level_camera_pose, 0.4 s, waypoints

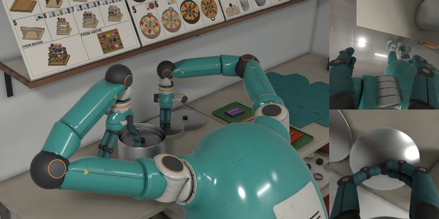R 18 1034 1808, 0 100 0, -4 0 -100, 11, tips 0 -15 130, 12 12 132, -12 15 132. L -111 812 1254, 0 100 0, 61 0 79, 126, tips 0 75 145, 12 -74 147, -12 -74 147. Base. Camera 1110, 1 47 88, 100 -1 0
R505758702500600500496500400011t500500500i500500500m500500500 L472703564500600500561500579126t500500500i500500500m500500500 B500500500

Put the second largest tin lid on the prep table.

R493765715500600500496500400000t500517490i500484490m500481487
